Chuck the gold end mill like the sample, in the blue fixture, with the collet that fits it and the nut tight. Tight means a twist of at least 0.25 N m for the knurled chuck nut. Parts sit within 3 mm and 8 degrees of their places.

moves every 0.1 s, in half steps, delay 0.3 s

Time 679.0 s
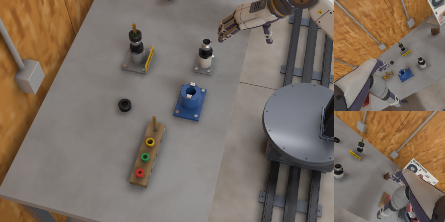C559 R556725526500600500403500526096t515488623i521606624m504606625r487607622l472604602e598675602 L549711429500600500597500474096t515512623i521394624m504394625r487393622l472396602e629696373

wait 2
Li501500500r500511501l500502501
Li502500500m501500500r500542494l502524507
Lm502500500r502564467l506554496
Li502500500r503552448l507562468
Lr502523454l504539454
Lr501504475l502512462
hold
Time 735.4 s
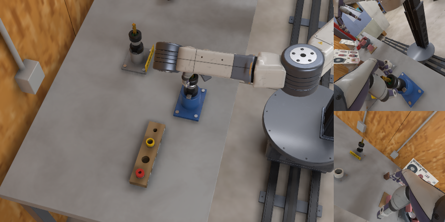C559 R556725526500600500403500526096t515488623i521606624m504606625r487607622l472604602e598675602 L516762434500600500446500416048t515485624i524423625m507422625r490460559l478460554e576705396

L503500499498392499500r500500502l500500502
L502500501500380500500l500500501
L502498501501382503500r500501501
L499498502501390503500r500501501
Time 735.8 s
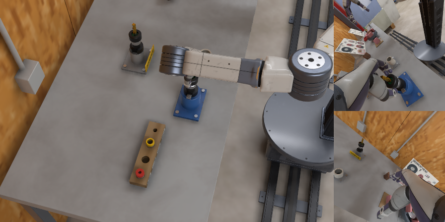C559 R556725526500600500403500526096t515488623i521606624m504606625r487607622l472604602e598676602 L515762434500600500471500404047t515485624i524422625m507422625r490459564l479461559e581704391

L498498504501398503500
L498498504501404503500
L498500504500408500500
L499500502500408500500
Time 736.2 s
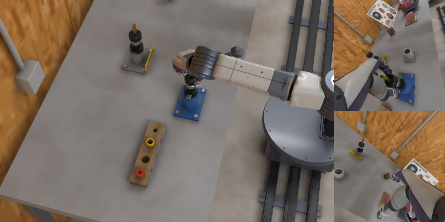C559 R556725526500600500403500526096t515488623i521606624m504606625r487607622l472604602e598676602 L516762434501600499545499411047t515484624i524422625m507422625r490460566l479461560e598708380

L499500502500408500500
L497500501499404502500e484490508
L496500500500400500500
L496500500500392500500e439468531
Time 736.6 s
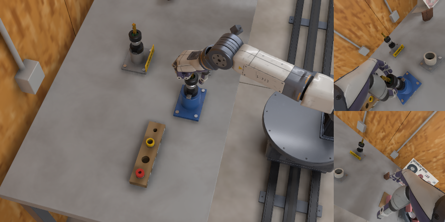C559 R556725526500600500403500526096t515488623i521606624m504606625r487607622l472604602e598676602 L515762435501600499589499454047t515484624i524422625m507422625r490460566l479461560e604710377

L498502499498382499500
L496500498498374499500
L496500498498372499500e398460572
L498500499498372499500
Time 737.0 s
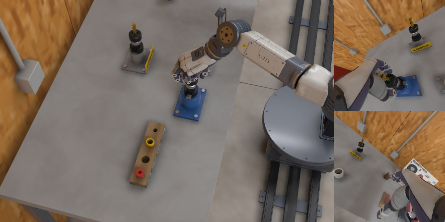C559 R556725526500600500403500526096t515488623i521606624m504606625r487607622l472604602e598675602 L515762435501600501599499517047t515484624i524422625m507422625r490460566l479461560e599708379

L499498497497372497500
L501500498497372497500e421488580
L501502498500372496500e434488574
L503500499499384497500e449482565
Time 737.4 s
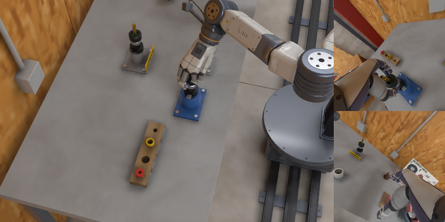C559 R556725526500600500403500526096t515488623i521606624m504606625r487607622l472604602e598675602 L514762434499600501555500584047t515484624i524422625m507422625r490460566l479461560e581701391

L503498499499402497500t500497500i500503500m500504500e462478554
L502498501499454497500t500488500i500512500m500512500
L500498500501512498500m500512500e501486503
L500500500501570498500t500490500i500505500m500502500
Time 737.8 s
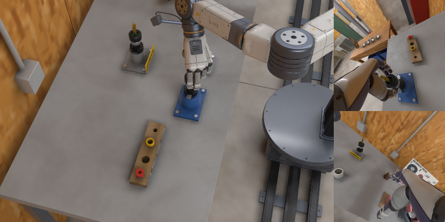C559 R556725526500600500403500526096t515488623i521606624m504606625r487607622l472604602e598675602 L514762434499600501477499597047t515484624i524422625m507422625r490460566l479461560e569698405

L500502500500604500500t500493499i499502499m499505498r500500499l500500499e538488455
L501502503500620500500t501481495i498507498m499509496r500500497l501500498
L501502503500626500500t502472491i498513496m499515494l501500497
L501502503502628501500r500500497
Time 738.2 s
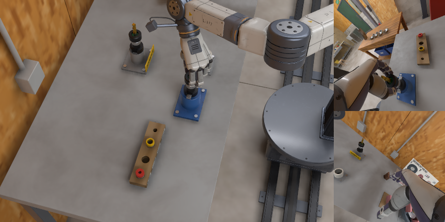C559 R556725526500600500403500526096t515488623i521606624m504606625r487607622l472604602e598675602 L515762434500600500473500596036t515480625i525430626m507428627r490460566l479461560e568695406

L502502501502628501500t501472491i498516496m500517494r500500497l501500497
L502500501502626501500t500472491r500500497
L504500502502626501500r500500497l500500498
L504500502502620501500m500516495r500500497l500500498
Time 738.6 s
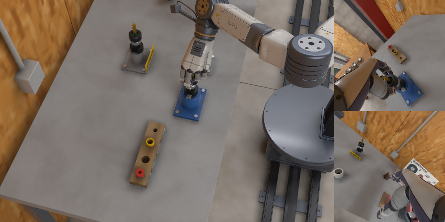C559 R556725526500600500403500526096t515488623i521606624m504606625r487607622l472604602e598675602 L515762434501600500542500591034t516478624i524429625m505428625r490460563l479461557e580697394

L504500502501610503500
L502500501502602501500r500499498l500499498
L502500501502596501500
L503500499503592499500
